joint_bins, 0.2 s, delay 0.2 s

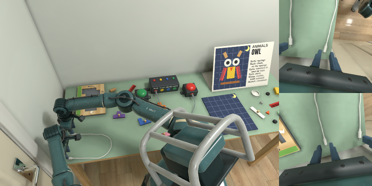R joints 93 11 -105 38 103 -83 3, 636 -156 804, 0 0 -100, -38 93 0, 26. L joints 91 -9 -99 35 -82 86 -115, 584 -28 803, -1 0 -100, -38 93 0, 26. Torso joints 255. Base. Camera 119 225 1735, 22 -62 -76, -94 -35 2

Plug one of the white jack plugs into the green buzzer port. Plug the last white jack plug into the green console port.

128 128 128 127 128 128 128 60 128 128 128 128 128 128 128 60 128 128 128 128
